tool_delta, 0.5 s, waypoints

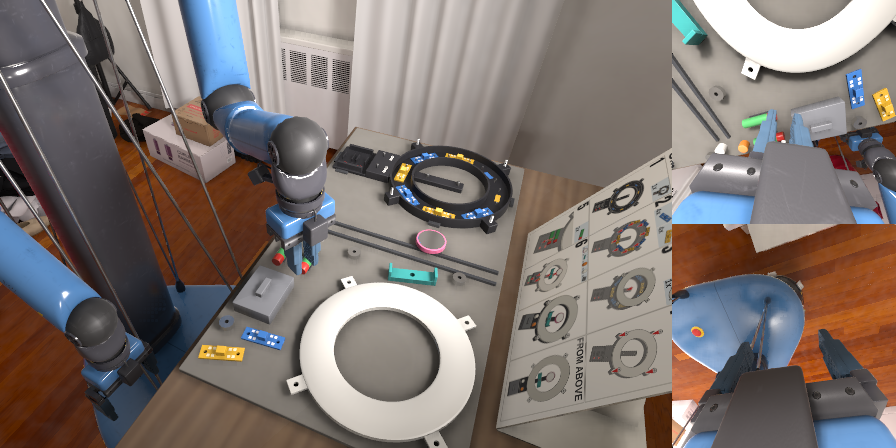R -370 839 416, 0 100 0, -47 0 -88, 94. L -39 557 503, 0 100 1, -78 1 -63, 23. Base. Camera 1393, 2 69 73, 100 -3 0

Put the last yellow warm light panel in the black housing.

R500500500 L527650504499500569500 B500500500
